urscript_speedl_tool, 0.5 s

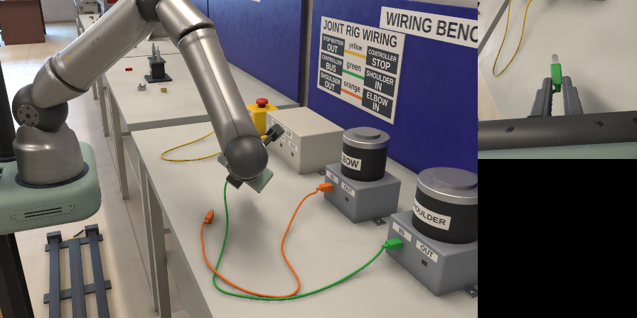R 9 448 940, -1 54 84, 78 53 -33, 13. Base. Camera 524, 0 40 92, 100 1 0

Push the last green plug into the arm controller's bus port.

speedl(in_tool([0.083, -0.023, 0.119, 0.26, 0.41, 1.02]), a=5)
rq_move(255)
set_base([0.000, 0.000, 0.000])
